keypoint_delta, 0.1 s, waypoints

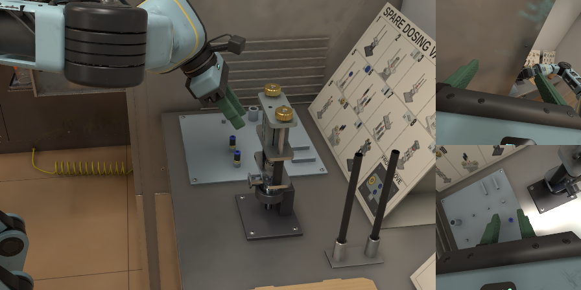R 47 524 867, 56 83 -5, -8 0 -100, 34. L -338 99 1235, 90 14 -40, -40 -7 -91, 110. Base. Camera 646, 1 56 83, 100 -2 0

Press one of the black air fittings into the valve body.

R495554487501492529522493530 L500500500 B500500500
